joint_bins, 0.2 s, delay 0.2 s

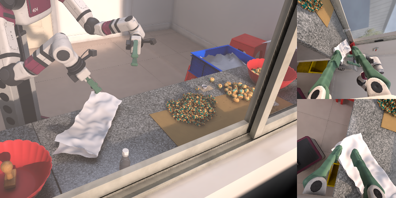R joints 15 28 121 49 -100 -16, 467 -247 842, 38 38 -84, 71 -71 0, 26. L joints 41 -2 73 70 -71 29, 576 -59 899, 22 -95 -21, 5 -20 98, 30. Torso joints 690. Camera 845 -1125 1433, -15 82 -56, 97 23 8

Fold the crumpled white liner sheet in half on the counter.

126 124 122 125 132 122 55 128 128 128 128 128 128 76 128
